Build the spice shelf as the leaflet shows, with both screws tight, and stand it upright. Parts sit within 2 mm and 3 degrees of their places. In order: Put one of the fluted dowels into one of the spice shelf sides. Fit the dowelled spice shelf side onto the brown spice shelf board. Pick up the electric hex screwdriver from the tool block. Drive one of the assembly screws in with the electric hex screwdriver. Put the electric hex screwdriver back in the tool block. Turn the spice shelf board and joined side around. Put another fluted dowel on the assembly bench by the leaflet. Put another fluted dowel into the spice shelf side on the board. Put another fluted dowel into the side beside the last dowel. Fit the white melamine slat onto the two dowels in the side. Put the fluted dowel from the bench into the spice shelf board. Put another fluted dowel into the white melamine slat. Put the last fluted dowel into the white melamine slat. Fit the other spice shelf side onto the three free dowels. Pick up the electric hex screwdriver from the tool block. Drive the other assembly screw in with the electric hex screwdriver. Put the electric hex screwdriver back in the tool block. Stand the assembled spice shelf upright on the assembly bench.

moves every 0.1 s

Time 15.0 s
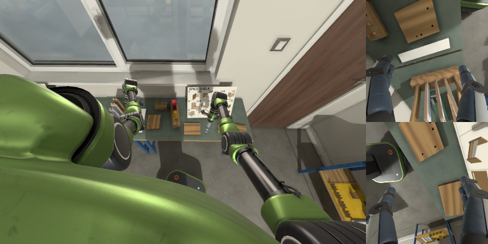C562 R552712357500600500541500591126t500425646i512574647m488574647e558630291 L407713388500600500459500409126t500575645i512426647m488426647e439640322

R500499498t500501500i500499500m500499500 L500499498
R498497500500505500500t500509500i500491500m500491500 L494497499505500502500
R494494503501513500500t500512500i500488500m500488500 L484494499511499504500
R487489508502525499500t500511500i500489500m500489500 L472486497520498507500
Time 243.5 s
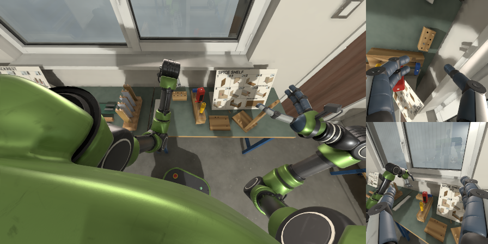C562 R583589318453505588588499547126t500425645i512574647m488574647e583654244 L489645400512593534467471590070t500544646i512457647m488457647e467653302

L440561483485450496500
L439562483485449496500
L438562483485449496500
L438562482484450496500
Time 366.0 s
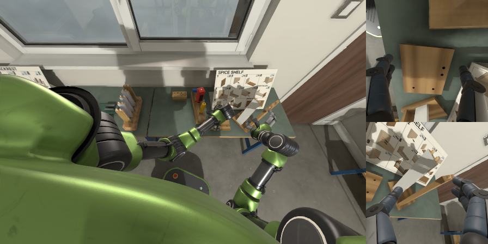C562 R605650334538532587567426499100t500441646i512558646m488557646e555660222 L560701358500600500502500600126t500576645i512426647m488426646e489650292

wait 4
L499507500
L499515500500501500500
L499522500
L499522500
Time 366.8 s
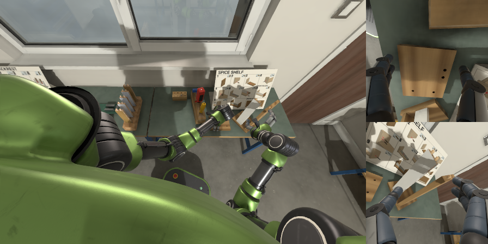C562 R605650334538532587567426499100t500441646i512558646m488557646e555660222 L560705358500600500503500600126t500576645i512426647m488426646e489650292

L499516499
hold
hold
hold
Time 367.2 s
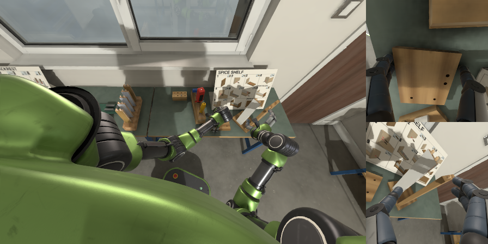C562 R605650334538532587567426499100t500441646i512558646m488557646e555660222 L560709358500600500503500600126t500576645i512426647m488426646e489650292

hold
Lt500495500i500504500m500505500
Li500505500m500506500
Lt500495500i500505500m500506500
Lt500495500i500504500m500505500
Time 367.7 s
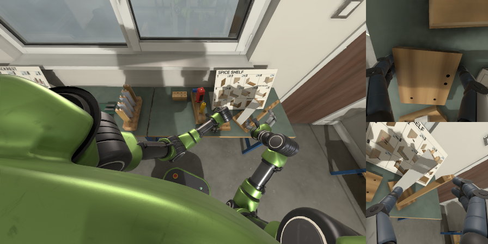C562 R605650334538532587567426499100t500441646i512558646m488557646e555660222 L560709358500600500503500600122t500570645i512431647m488432646e489650291

Lt500495500i500505500m500501500
Lt500495500
Lt500493502i500505501m500507502
Lt500475504i500519504m500522504
L499497500t500457502i500533504m500536503
L499488500t500451499i500539503m500540502
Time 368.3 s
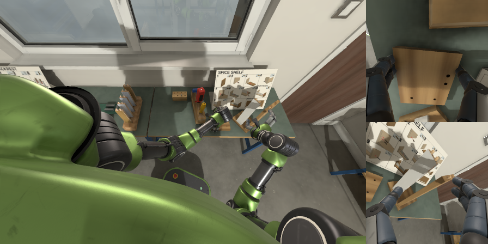C562 R605650334538532587567426499100t500441646i512558646m488557646e555660222 L560709358500600500503500600114t500565646i512434647m488434647e489650291

L499478500t500452498i500539502m500541501
L500469499
L500467499i500540502
L500474499
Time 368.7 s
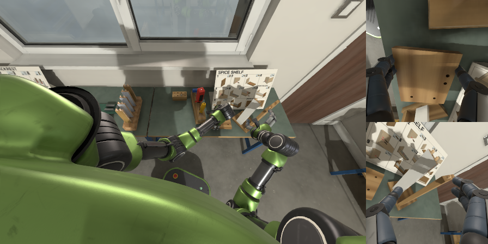C562 R605650334538532587567426499100t500441646i512558646m488557646e555660222 L560700358500600500503500600113t500564646i512434647m488434647e489650291

hold
hold
hold
hold
hold
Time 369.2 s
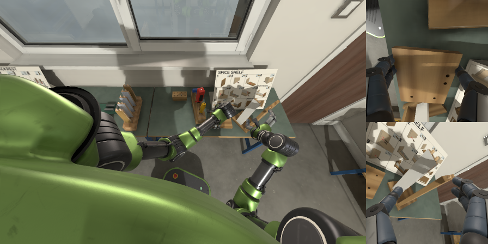C562 R605650334538532587567426499100t500441646i512558646m488557646e555660222 L560698358500600500503500600113t500564646i512434647m488434647e489650292

Rt500492500i500508500m500509500 L498488496500502497500
Rt500486501i500514501m500514501 L498476492499505494500
Rt500486500i500514500m500514500 L500458489498511488500
Rt500491500i500509500m500509500 L501444488497515484500
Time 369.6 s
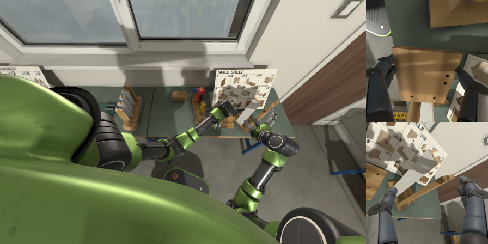C562 R605650334538532587567426499126t500427646i512572647m488572647e555660222 L561690356507600498510501600113t500564646i512434647m488434647e487651290

Rt500496499 L499430492495519481500
R498498499500499501500 L496422495493522479500
R493493498503495505500 L491417499490523478500
R487487497508490511500 L488416500488524478500
